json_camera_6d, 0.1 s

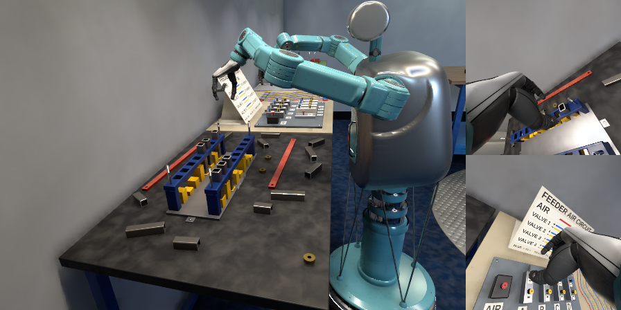R 177 -376 1554, 8 92 39, -73 -21 65, 28, tips 15 17 124, 15 76 125, 7 44 74. L -32 -226 1149, 5 95 32, 99 -1 -11, 28, tips 15 -17 125, 15 -77 126, 6 -44 74. Base. Camera 502, -8 -92 -39
{"right": {"position": [0.177, -0.376, 1.554], "rotation": [-0.674, 0.342, -0.654, -0.734, -0.212, 0.645], "gripper": 0.028, "thumb": [0.015, 0.017, 0.124], "index": [0.015, 0.076, 0.125], "middle": [0.007, 0.044, 0.074]}, "left": {"position": [-0.032, -0.226, 1.149], "rotation": [0.101, -0.327, 0.940, 0.994, -0.015, -0.112], "gripper": 0.028, "thumb": [0.015, -0.017, 0.125], "index": [0.015, -0.077, 0.126], "middle": [0.006, -0.044, 0.074]}, "base": [0.000, 0.000, 0.000]}

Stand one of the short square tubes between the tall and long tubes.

{"right": {"position": [0.177, -0.376, 1.554], "rotation": [-0.674, 0.343, -0.654, -0.734, -0.212, 0.645], "gripper": 0.028, "thumb": [0.015, 0.017, 0.124], "index": [0.016, 0.076, 0.125], "middle": [0.007, 0.044, 0.074]}, "left": {"position": [0.020, -0.225, 1.161], "rotation": [0.001, -0.468, 0.884, 0.998, -0.058, -0.031], "gripper": 0.029, "thumb": [0.015, -0.016, 0.125], "index": [0.015, -0.077, 0.126], "middle": [0.006, -0.044, 0.073]}, "base": [0.000, 0.000, 0.000]}
